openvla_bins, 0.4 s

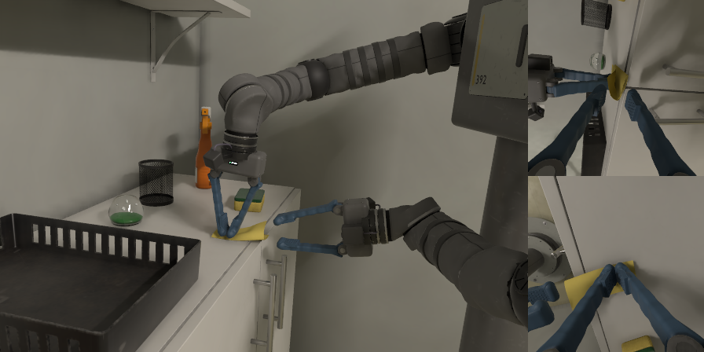R -70 104 826, -15 96 26, -95 -20 22, 0. L 38 106 812, -95 9 29, 14 97 17, 30. Camera 1113, 5 -97 -23

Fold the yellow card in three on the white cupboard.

128 129 128 128 128 128 0 133 131 117 130 126 136 116
